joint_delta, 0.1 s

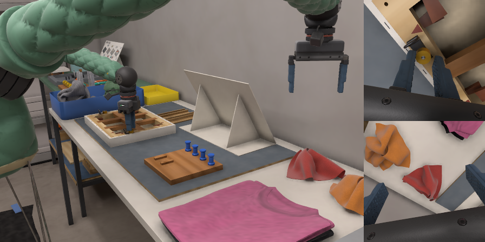R joints -33 116 26 95 110 -78 -22, 734 -624 322, 1 0 -100, -63 78 0, 110. L joints 86 45 -104 123 -102 77 -158, 615 121 73, 0 -1 -100, 84 54 0, 25. Torso joints 684. Base. Camera -107 -1094 530, 60 74 -30, 76 -64 -4

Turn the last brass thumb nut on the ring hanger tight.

R497499499501499504500500 L483500515499490509769500 T504
